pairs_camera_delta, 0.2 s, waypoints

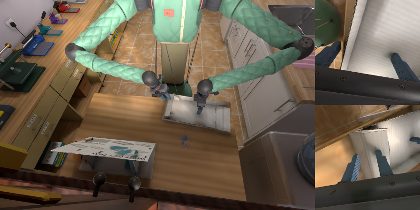R 63 -43 980, 53 54 65, 81 -12 -57, 35. L 277 1 985, 6 48 88, -11 88 -47, 109. Base. Camera 868, -5 -53 -85

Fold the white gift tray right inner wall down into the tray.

R: position x=-1 y=+1 z=+2 rotation rx=+0.1 ry=-0.1 rz=+0.2 grip=-1 | L: position x=+2 y=+5 z=+10 rotation rx=+2.9 ry=+0.3 rz=-0.4 grip=+1 | base forward=+0 left=+0 turn_left=+0.0
